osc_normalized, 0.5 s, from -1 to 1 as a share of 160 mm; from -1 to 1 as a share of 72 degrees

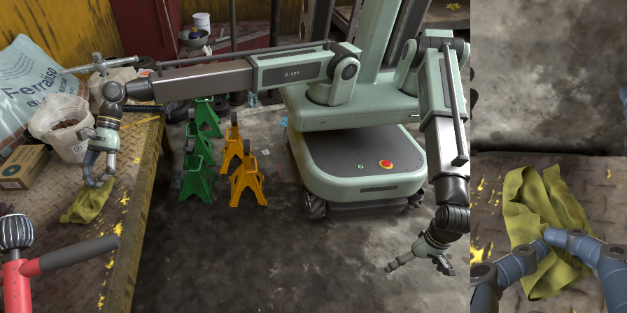R 384 -901 479, 70 -26 -67, -43 -90 -10, 8, tips 0 -7 144, 12 4 143, -12 33 149. L 566 -18 196, 0 0 -100, 0 -100 0, 126, tips 0 75 145, 12 -74 147, -12 -74 147. Camera 916 -546 1024, -73 3 -68, 8 100 -4

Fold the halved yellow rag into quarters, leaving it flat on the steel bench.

[-0.033, -0.064, -0.013, -0.023, 0.011, -0.046, 0.99, 0.000, 0.000, 0.000, 0.000, 0.000, 0.000, 0.000, -0.046, -0.001, 0.000, 0.000, 0.000, 0.000, 0.000, 0.000, -1.00, 0.000, 0.000, 0.000, 0.000, 0.000, 0.000, 0.000, 0.000, 0.000]
